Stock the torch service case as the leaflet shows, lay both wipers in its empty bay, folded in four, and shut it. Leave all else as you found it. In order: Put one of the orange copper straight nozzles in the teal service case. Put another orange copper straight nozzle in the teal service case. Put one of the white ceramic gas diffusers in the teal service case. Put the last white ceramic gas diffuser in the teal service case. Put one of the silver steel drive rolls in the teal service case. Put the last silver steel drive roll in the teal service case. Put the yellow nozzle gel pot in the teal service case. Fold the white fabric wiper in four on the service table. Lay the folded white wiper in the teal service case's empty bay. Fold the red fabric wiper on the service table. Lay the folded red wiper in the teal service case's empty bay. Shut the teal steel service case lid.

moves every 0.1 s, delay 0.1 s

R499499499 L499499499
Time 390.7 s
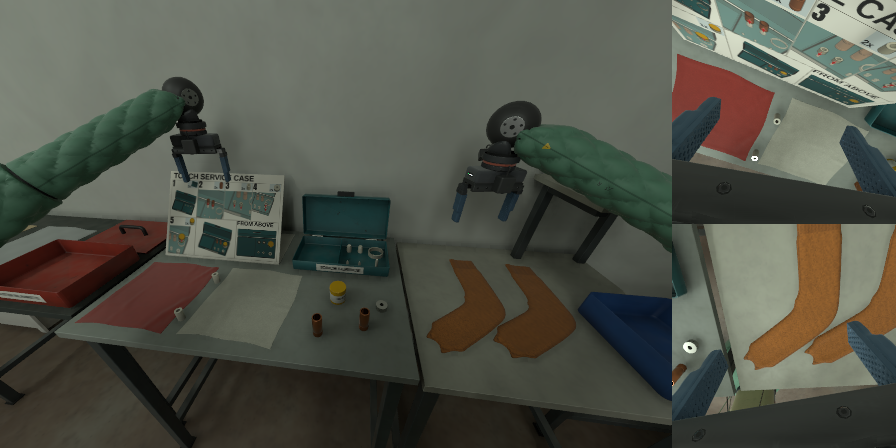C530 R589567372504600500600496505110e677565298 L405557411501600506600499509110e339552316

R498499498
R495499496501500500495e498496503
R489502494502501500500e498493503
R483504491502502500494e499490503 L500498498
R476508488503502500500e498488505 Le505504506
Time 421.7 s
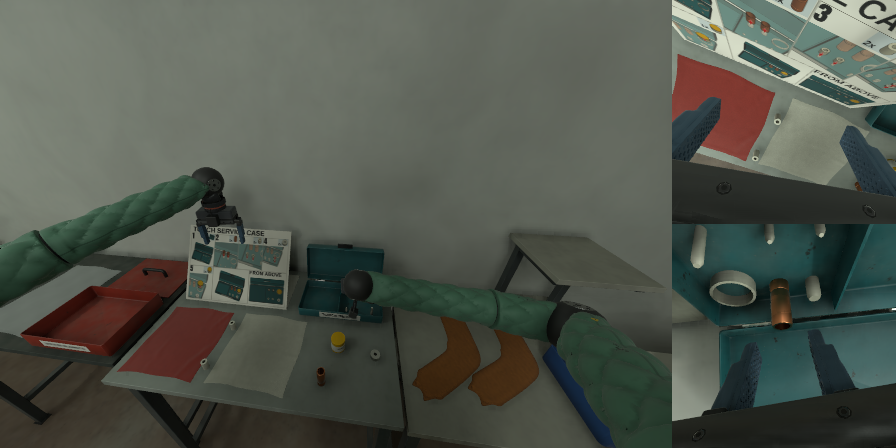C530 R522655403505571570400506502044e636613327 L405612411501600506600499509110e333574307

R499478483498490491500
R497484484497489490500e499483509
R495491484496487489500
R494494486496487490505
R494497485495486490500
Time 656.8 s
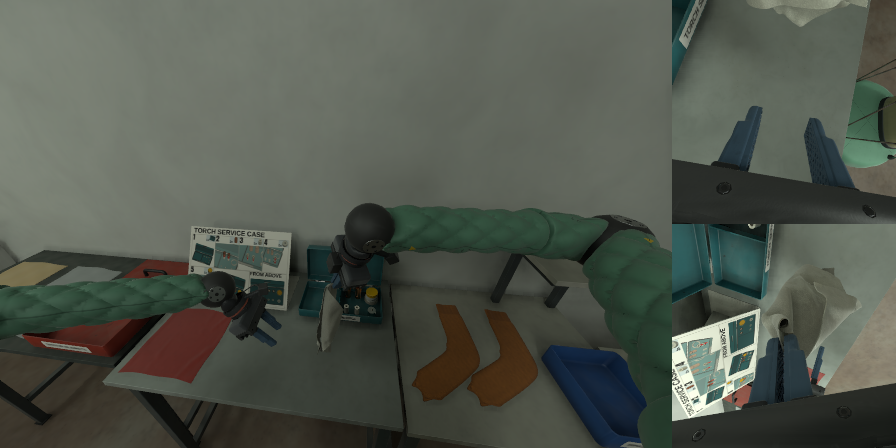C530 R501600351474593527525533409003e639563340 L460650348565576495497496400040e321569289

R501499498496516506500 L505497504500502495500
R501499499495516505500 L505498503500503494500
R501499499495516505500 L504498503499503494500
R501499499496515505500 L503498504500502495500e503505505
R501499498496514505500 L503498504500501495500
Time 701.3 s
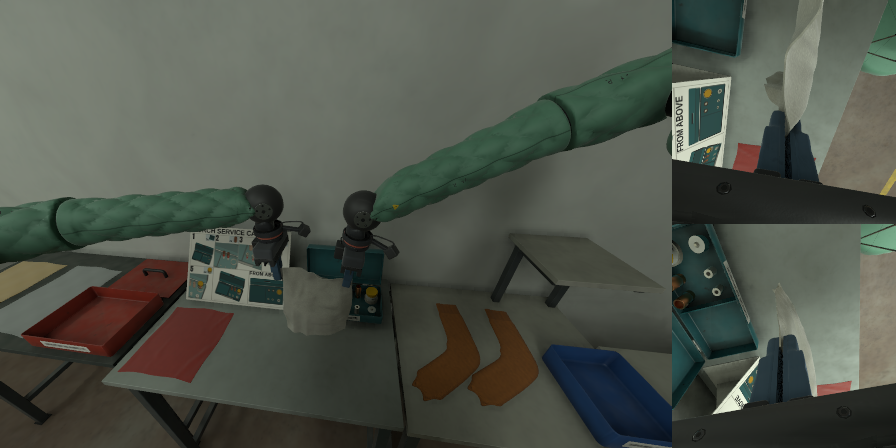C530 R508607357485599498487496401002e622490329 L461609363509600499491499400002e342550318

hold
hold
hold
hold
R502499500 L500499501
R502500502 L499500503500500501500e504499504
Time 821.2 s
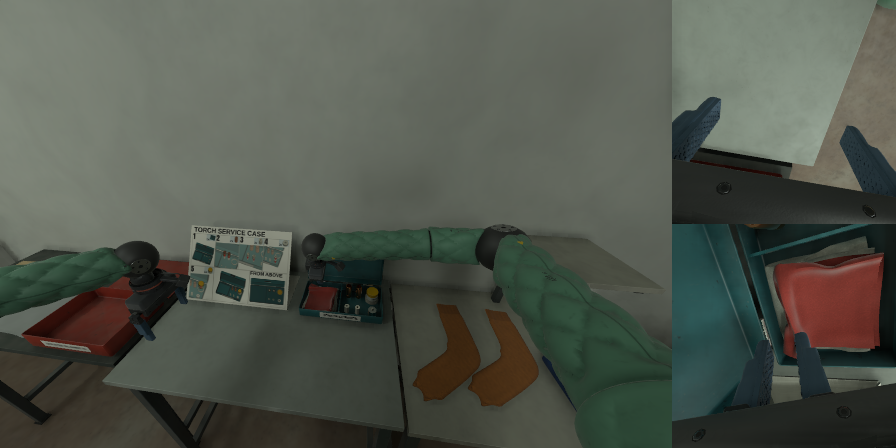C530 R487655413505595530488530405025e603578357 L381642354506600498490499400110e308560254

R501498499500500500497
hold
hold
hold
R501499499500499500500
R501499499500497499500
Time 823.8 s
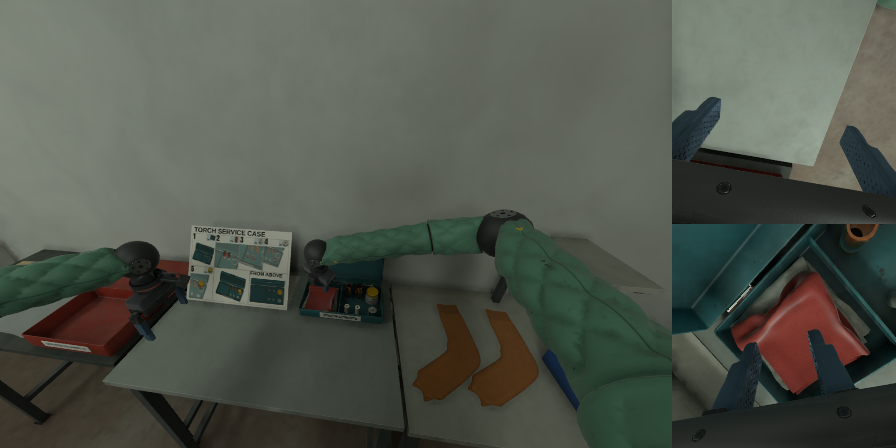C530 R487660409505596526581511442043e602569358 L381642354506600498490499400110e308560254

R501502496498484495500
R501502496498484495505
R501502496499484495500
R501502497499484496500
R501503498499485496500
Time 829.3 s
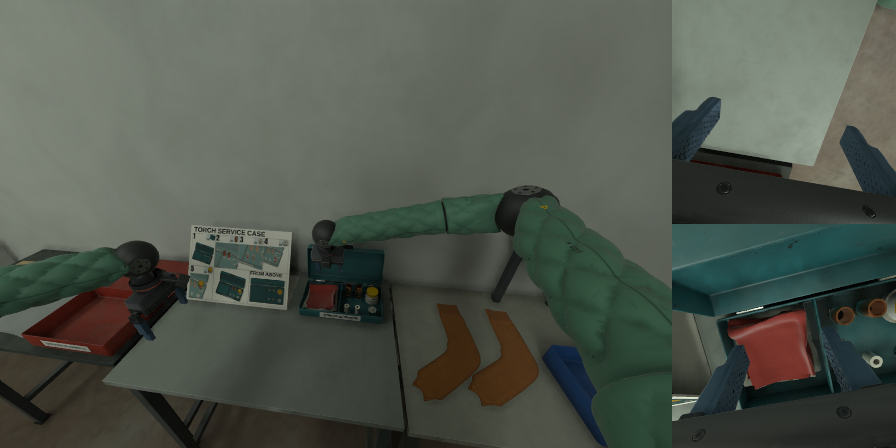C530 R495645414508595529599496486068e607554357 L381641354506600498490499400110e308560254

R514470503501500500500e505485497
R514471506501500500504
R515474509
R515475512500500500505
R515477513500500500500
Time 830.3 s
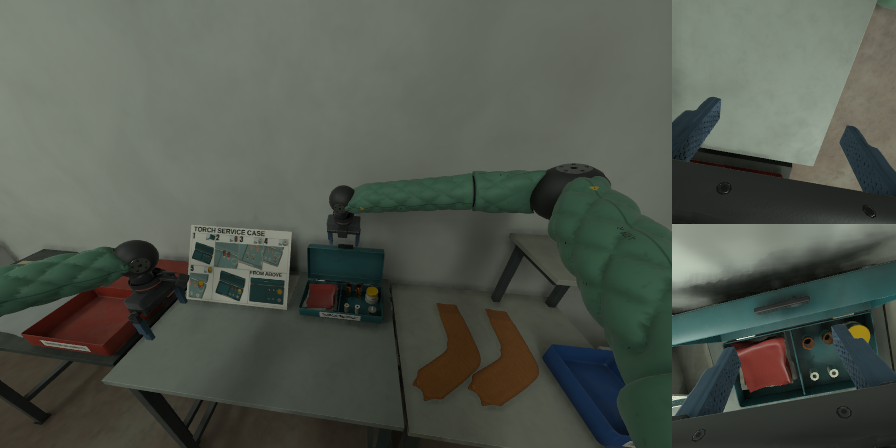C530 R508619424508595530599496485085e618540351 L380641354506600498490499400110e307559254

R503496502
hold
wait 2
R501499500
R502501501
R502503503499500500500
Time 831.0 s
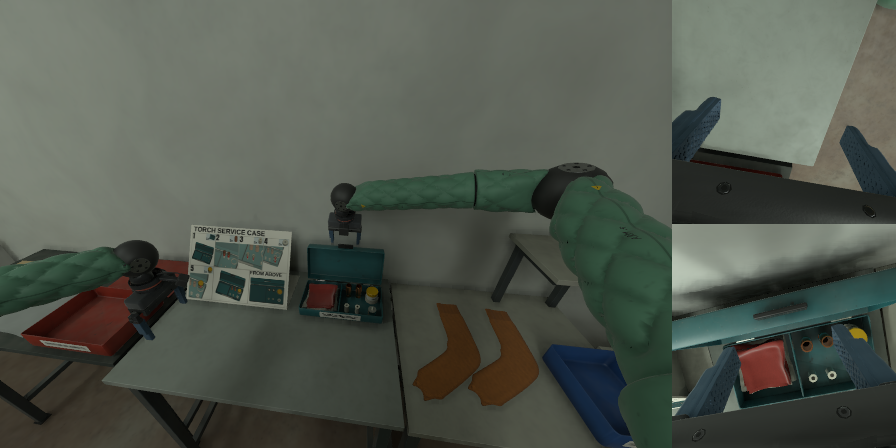C530 R509618425508595530599496486085e618540351 L380641354506600498490499400110e308559254

R502504505498500500503
R502504507498500500500
R502505508498500501496
R502507508497500501500
R502507508497500500495
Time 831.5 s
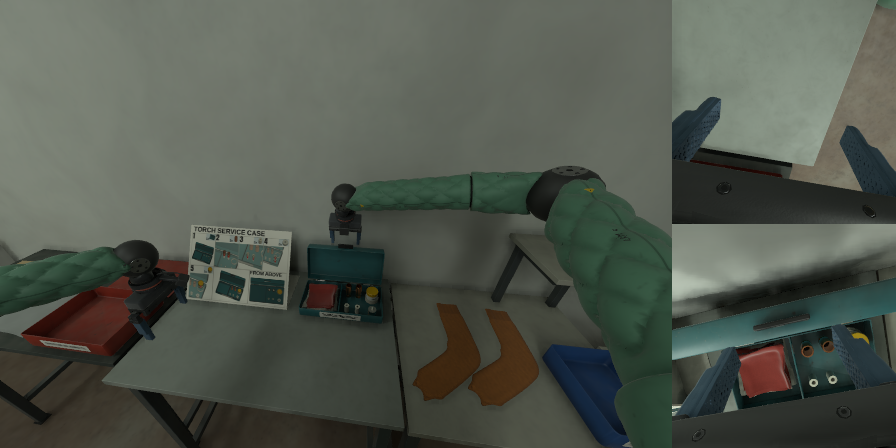C530 R510620428508596528599496486085e617542352 L380641354506600498490499400110e308559254

R501507507498500500500
R501508506
R501509504
R501510503500500500497
R501510502
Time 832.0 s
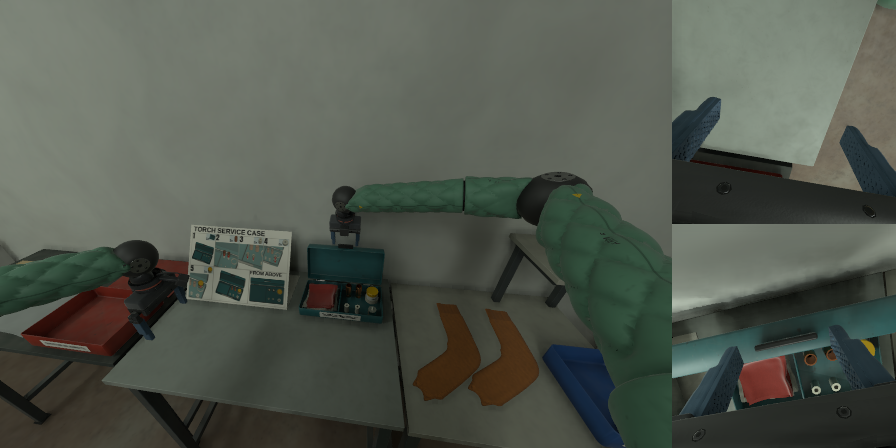C530 R510625432508597524599496486080e615545353 L380641354506600498490499400110e308559254

R502507501
R502504500
R502502500
hold
hold
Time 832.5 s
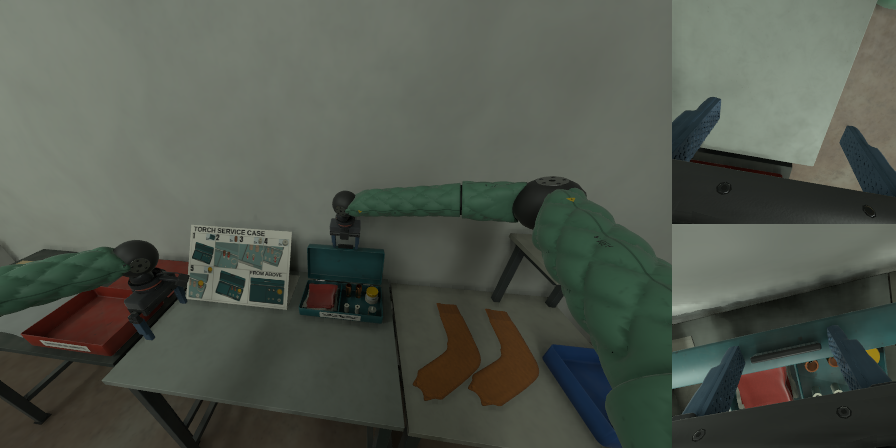C530 R510630434508597524599496486077e614548354 L380641354506600498490499400110e308559254

hold
R501498498500500500489
R501497498
hold
R501497499
hold
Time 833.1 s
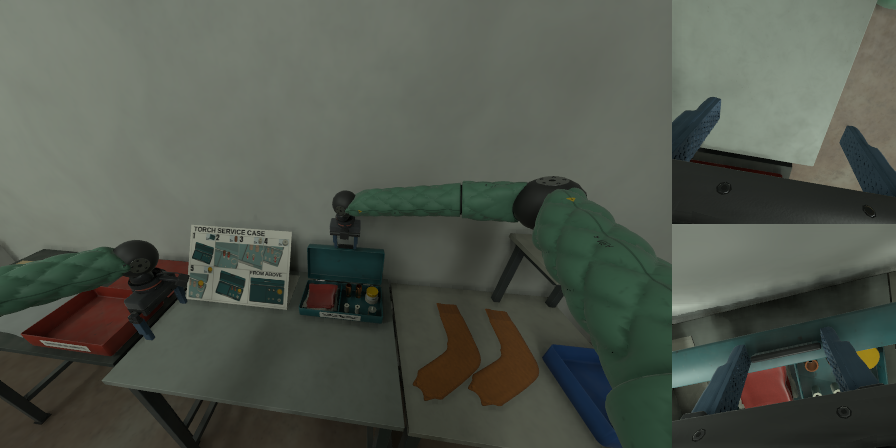C530 R510630434508597524599495486066e614548354 L380641354506600498490499400110e308559254

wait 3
R501499499500500500496
hold
hold
R501498499500500501496
hold
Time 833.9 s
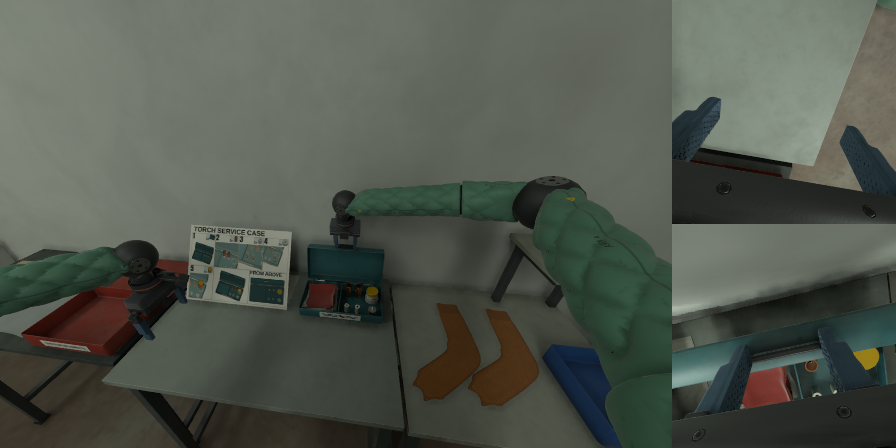C530 R510630434508597524599495486062e614548354 L380641354506600498490499400110e308559254

R500498499500500500496
hold
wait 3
R501498497
R501498496501500500500
R501497495
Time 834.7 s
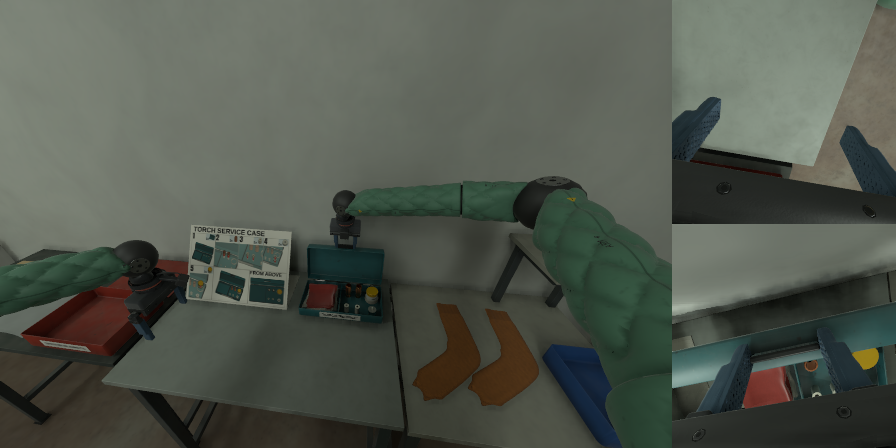C530 R510629433508597524599496486060e614548354 L380641354506600498490499400110e307559254

R500497494501500500500e495499502
R500497493502500500500
R500497492502500500500
R500497491502500500500
R500497489503500500500
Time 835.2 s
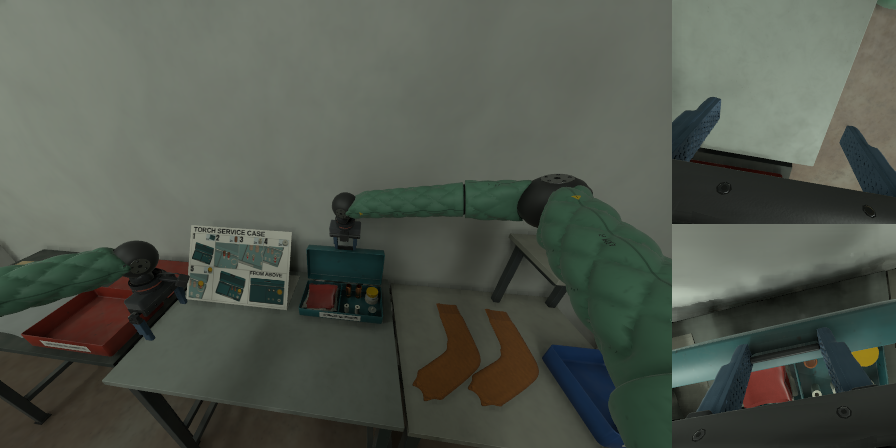C530 R510629430508596527599496486060e615546353 L380641354506600498490499400110e307559254

R500497488503500500500
R499497486503500499500
R499497485504500499500
R498497483505500499500
R498498481506500499500
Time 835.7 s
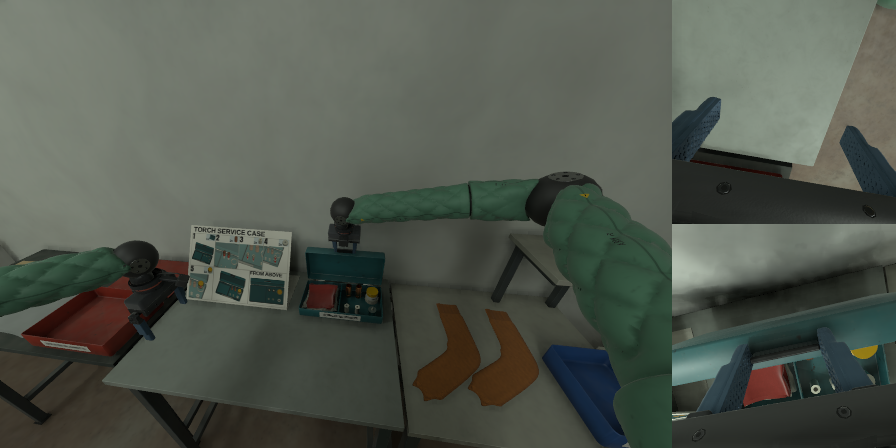C530 R509629425509594533599496485060e618545352 L380641354506600498490499400110e308559254

R498499480506500499500
R497501479506500499500
R497502479506500499500
R497504477507499499500
R498506476507499499500
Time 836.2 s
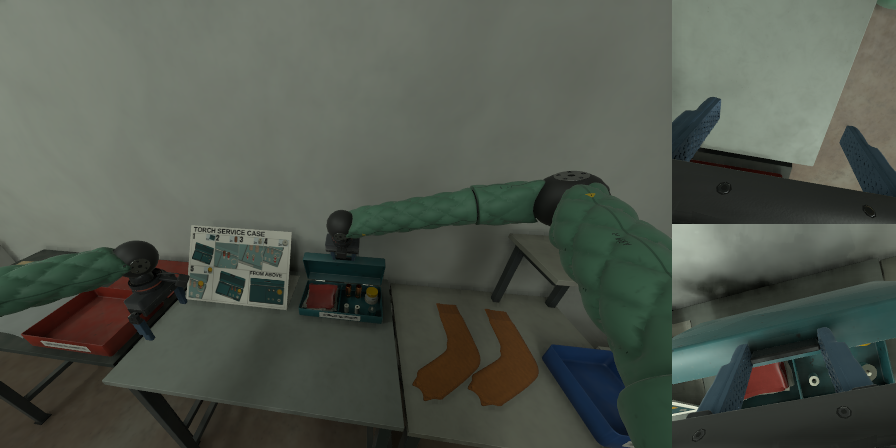C530 R507630414511589544599496484060e619544351 L380641354506600498490499400110e307560254

R497508475508500499500
R497509474508500499500e492505504
R496511475508500499500
R496512476508500499500
R496513478508500499500
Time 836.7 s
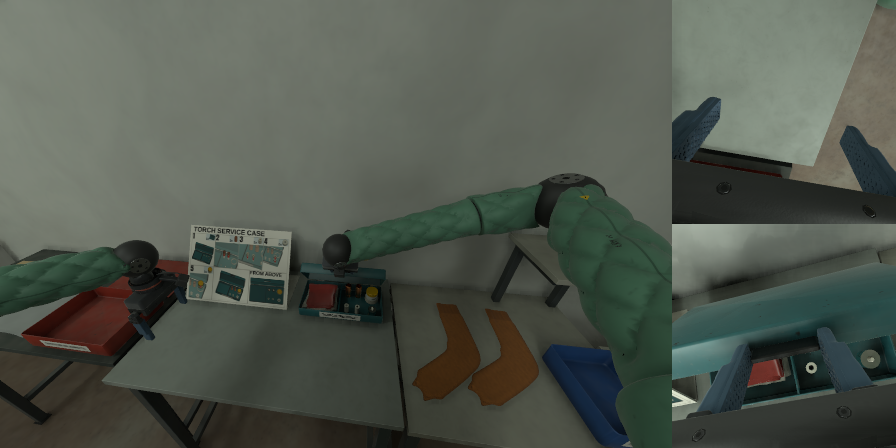C530 R506634403512582556599496484060e619545351 L380641355506600498490499400110e307559254

R497514479508500499500
R498515480508500499500
R499515482507500499500
R500516484506500499500
R500515486506500499500
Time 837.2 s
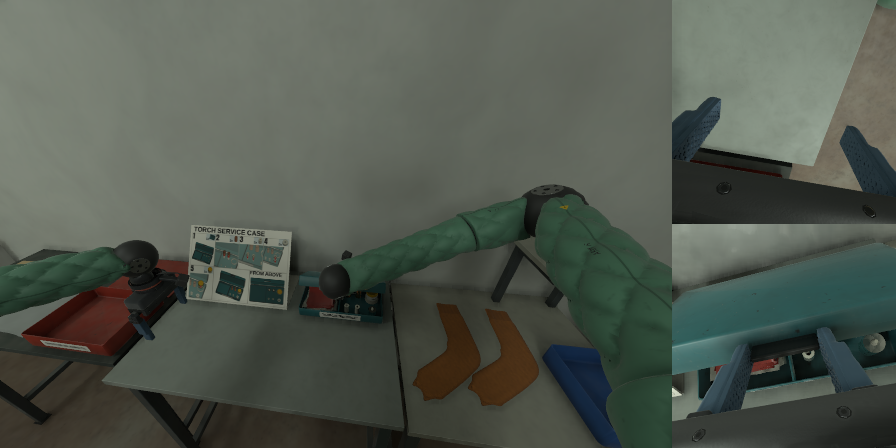C530 R505642393513573567599497484060e616552353 L380641355506600498490499400110e307559254

R500515489506500499500
R500515490506501499500
R500512492505501499500
R500511493504500499500
R500509494503500500500
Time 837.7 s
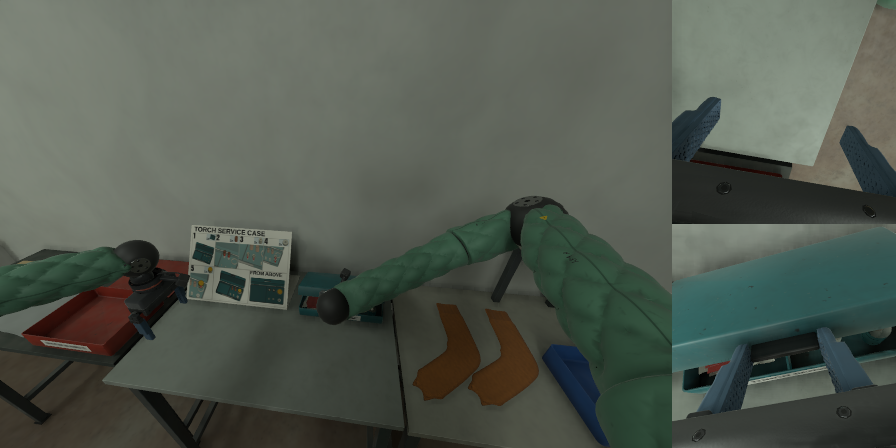C530 R504651387515565574599497484060e612559355 L380641355506600498490499400110e308560254

R500508495503500500500
R500507496503500499500
R500506496
R500504497502501500500
R500502498
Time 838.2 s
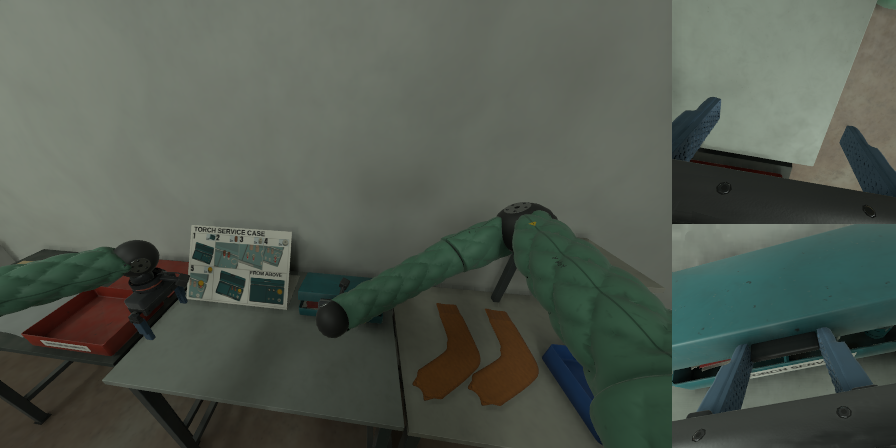C530 R504655386515562577599497484060e609563356 L380641355506600498490499400110e308560254

R500501499501500500500
R500500499
R500500499501500500500
hold
hold
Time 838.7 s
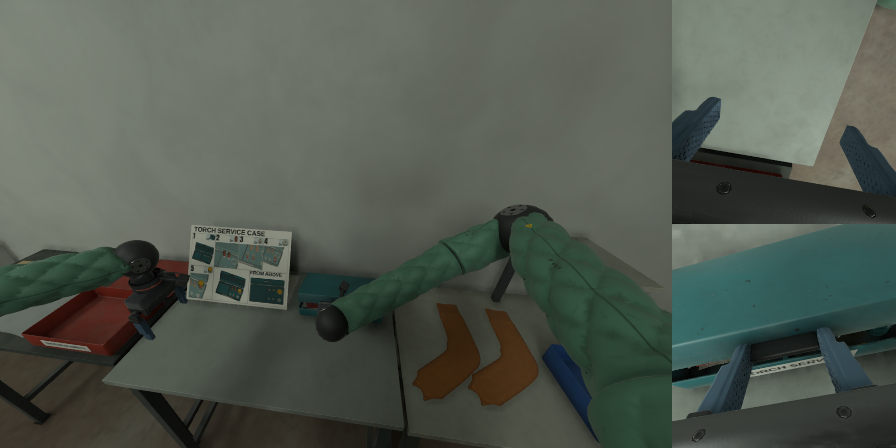C530 R504657385515560578599497483060e608565357 L380641355506600498490499400110e308560254

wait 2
R500500499
R500501498501500500500
R500502498502500500500
R499503498502500500500
R499504497502500500500
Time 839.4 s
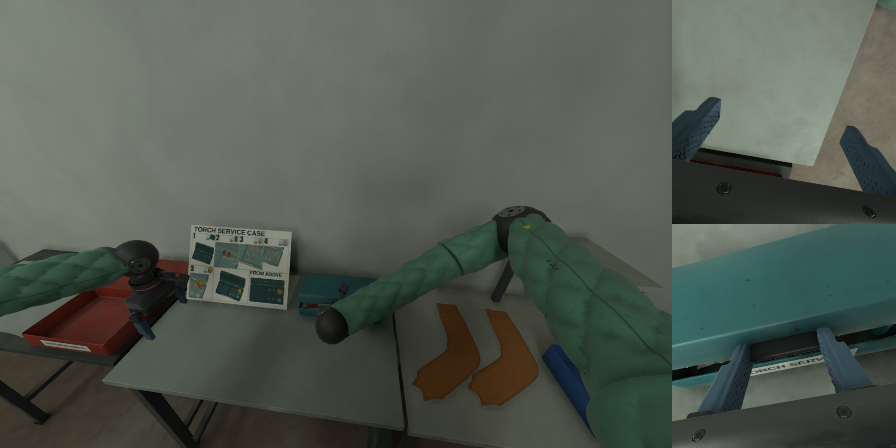C530 R504658385515559579599497483060e608566357 L380641355506600498490499400110e308560254

R500504497502500500500
R500504497
R500504498502500500500
R500503498
R500503498
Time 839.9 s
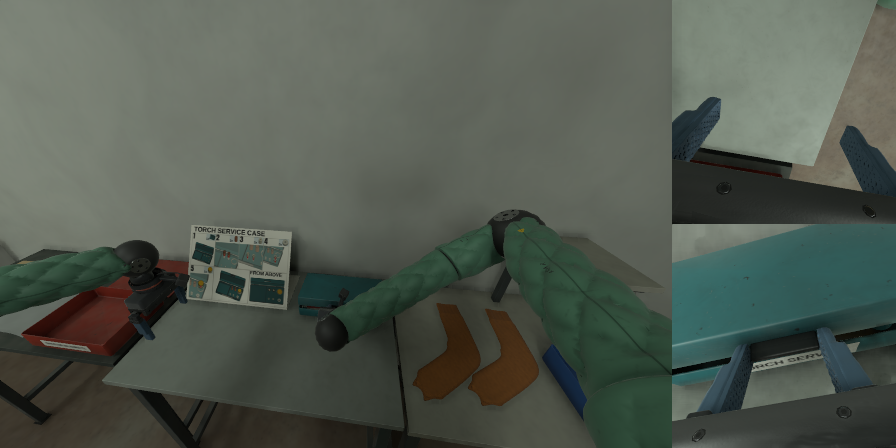C530 R504661384515557581599497483060e606569357 L380641355506600498490499400110e308559254

R500503499501500500500
R500503499502501500500
R500501499
R499501499501500500500
R499501499e493500502
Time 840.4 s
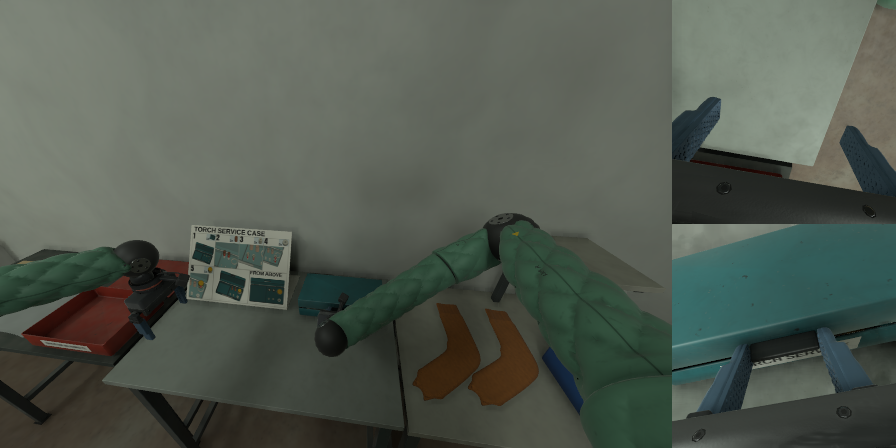C530 R504663384516554582598497483060e605571357 L380641355506600498490499400110e308560254

R501498499e498500501
R500496500
hold
hold
R500498499
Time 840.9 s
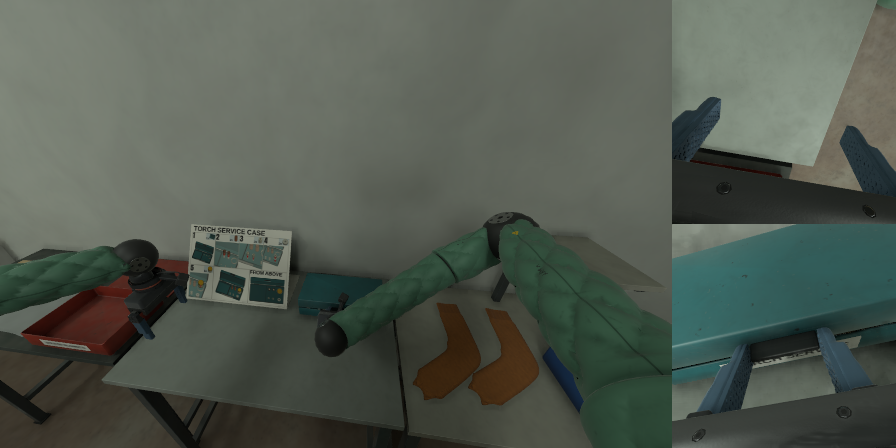C530 R504663384516554583598497483060e605570357 L380640355506600498490499400110e308559254

hold
R500498499501500500500
R499498500
hold
hold
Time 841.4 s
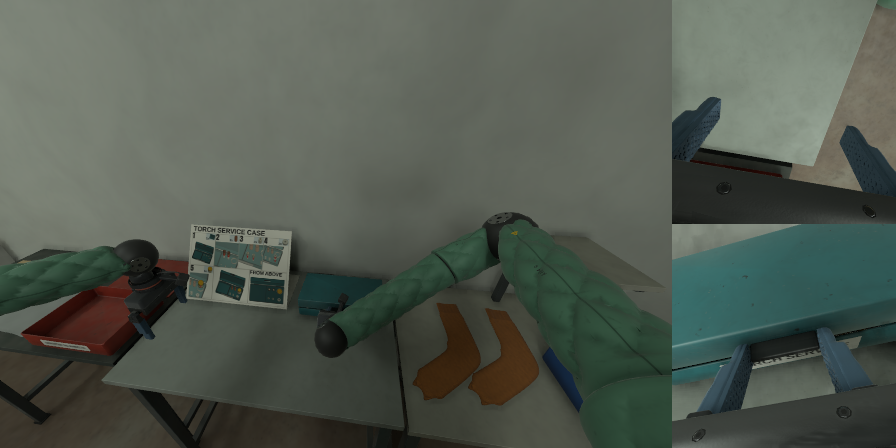C530 R504663384516553583598497483060e604570357 L380640355506600498490499400110e307559254

hold
R500499499
R500500499
R501501499
R501500499e495500501
hold
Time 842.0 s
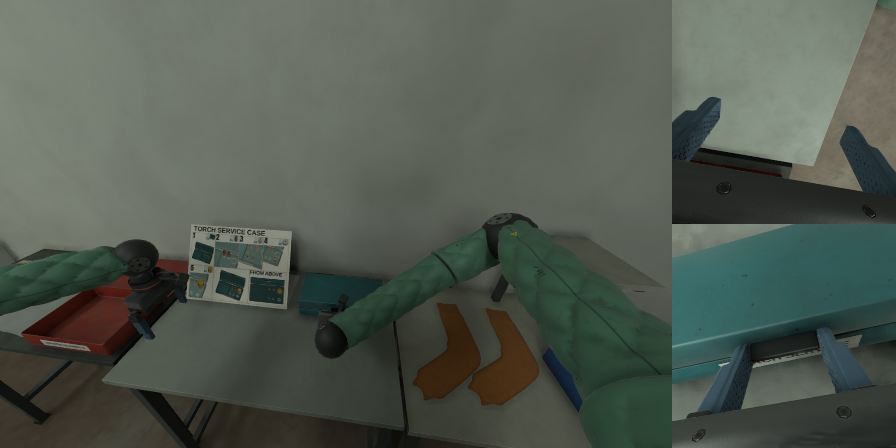C530 R504664384516553583599497483060e604571357 L380641355506600498490499400110e308559254

hold
R501499500
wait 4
R501499499
hold
R501500499e495500502
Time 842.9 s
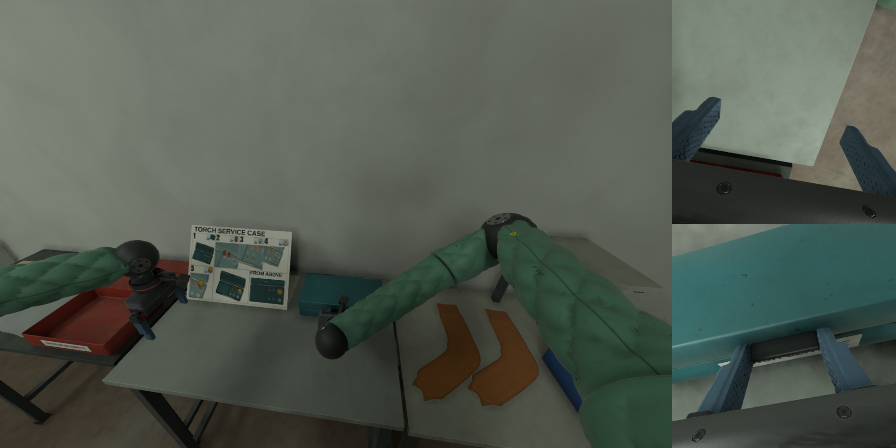C530 R504665384516554583599497483060e604571358 L381641355506600498490499400110e308560254

R501501499
hold
hold
hold
hold
hold
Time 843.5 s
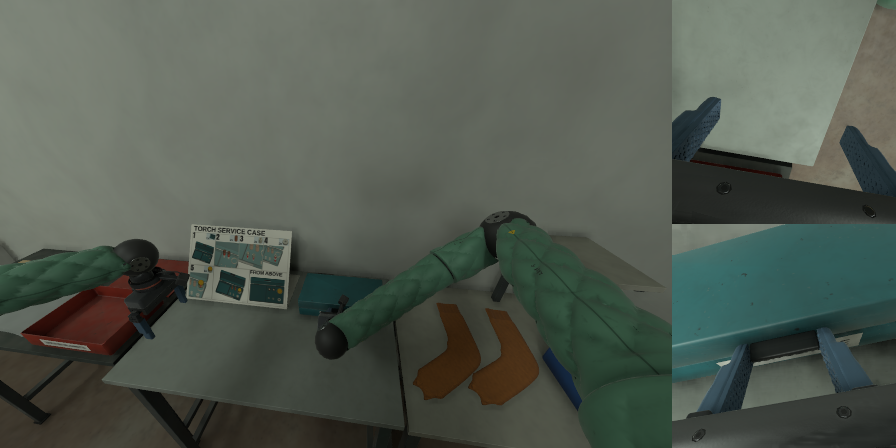C530 R504664384516553583599497483060e603570358 L381640355506600498490499400110e308559255

R501500500500500500520
hold
hold
R501499499
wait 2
R501497498
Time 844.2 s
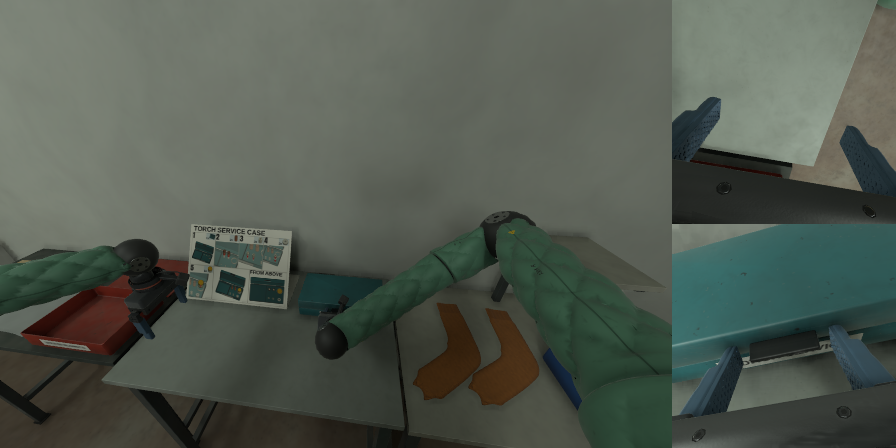C530 R504665384516553583599497483080e603570358 L381640355506600498490499400110e308559254

R500497496
R500495493500500500507
R499492488
R499488485500500500515
R499486482
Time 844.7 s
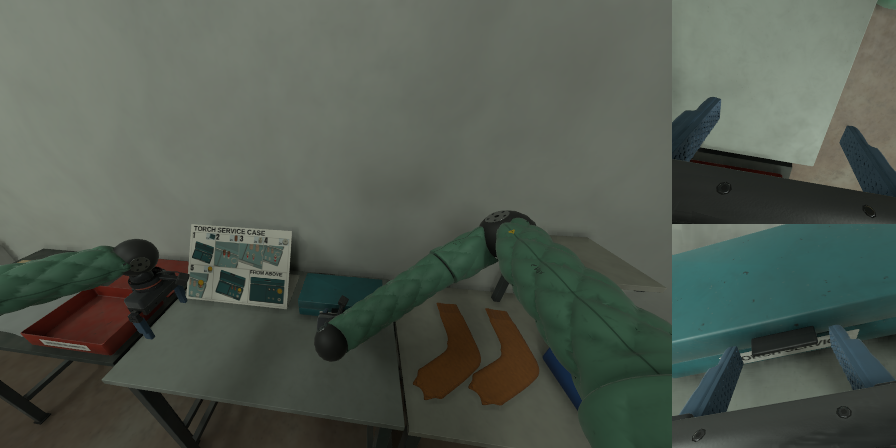C530 R503663381516553583599497483080e603569358 L381640355506600498490499400110e308559254

R503484480498500501500
R509484480494500501500
R515484481491500501505
R518484482490500501500
R517483483491501502500
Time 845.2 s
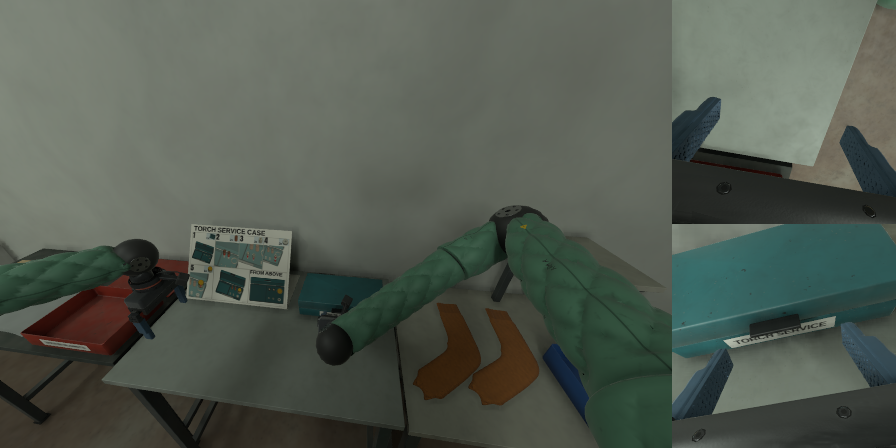C530 R506656371515560579599497484100e608565357 L381640355506600498490499400110e308559254

R515483484491500502500
R516483484490500501504
R517482485490500501500
R518482484490500501500
R518483483490500502500
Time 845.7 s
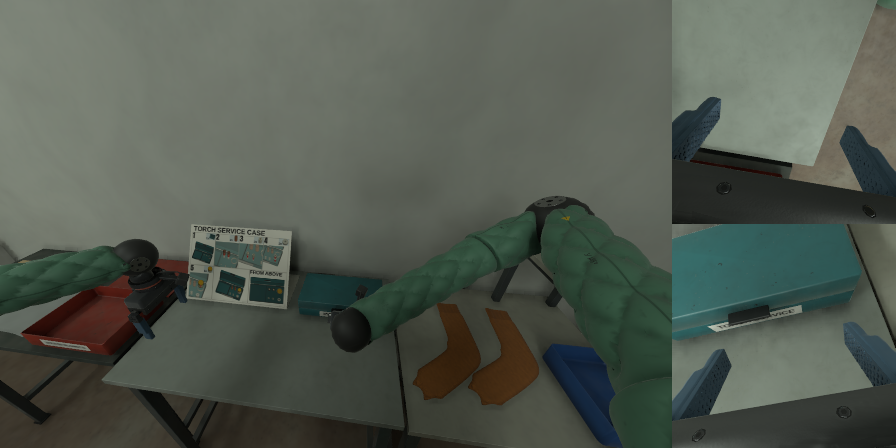C530 R513648364513572568599497484104e622557351 L380640355506600498490499400110e308559254

R517483482490500502504
R516484483491501501500
R514485486492501501500
R511488487493500501500
R509491490495500500500e510492493
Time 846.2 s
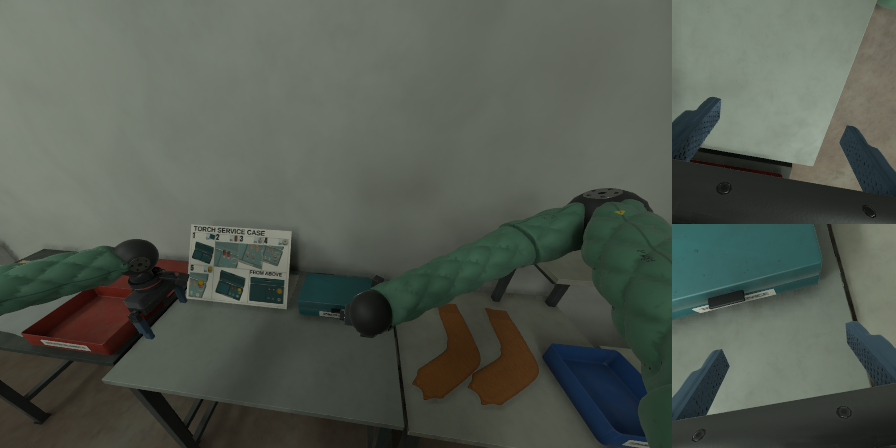C530 R522639355511584554599497484108e635550343 L380640355506600498490499400110e307559255

R506494493496500500500
R504497495
hold
hold
hold
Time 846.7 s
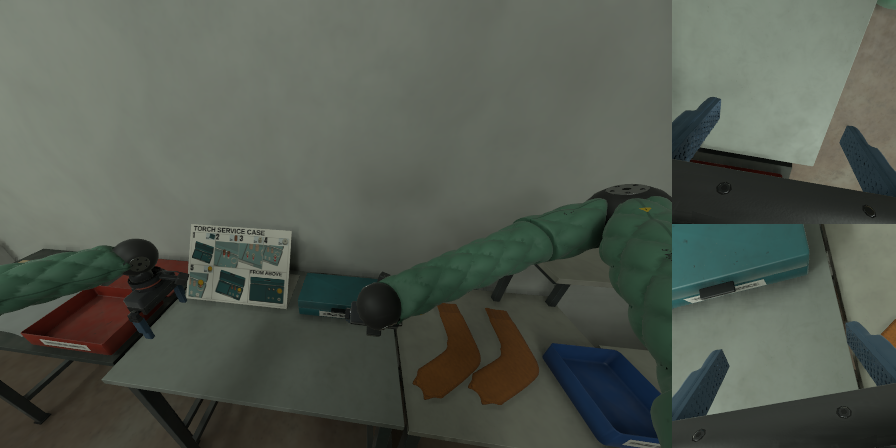C530 R525636352511587549599496485108e639547340 L380640355506600498490499400110e307559255

hold
hold
hold
hold
hold
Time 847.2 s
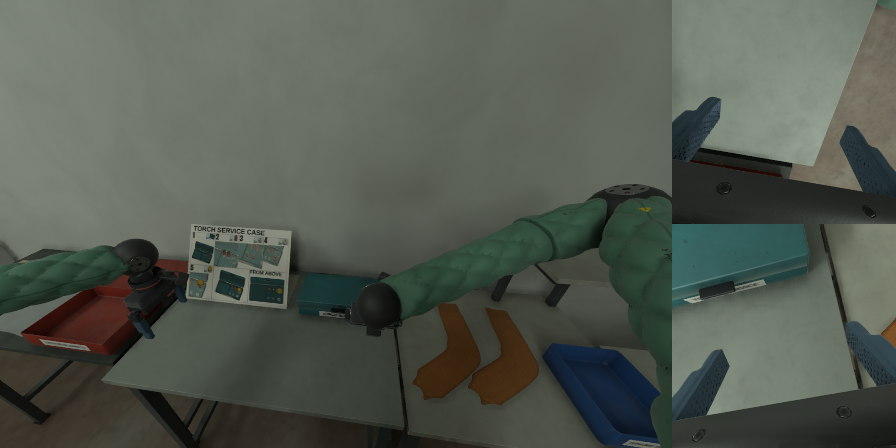C530 R525636352511587549599496485108e639547340 L380640355506600498490499400110e307559254

hold
hold
hold
hold
hold
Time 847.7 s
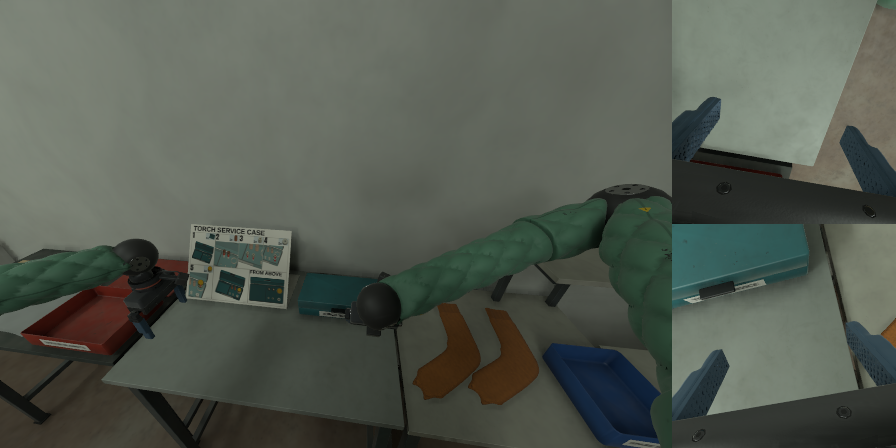C530 R525636352511587549599496485108e639547340 L380640355506600498490499400110e307559254

done
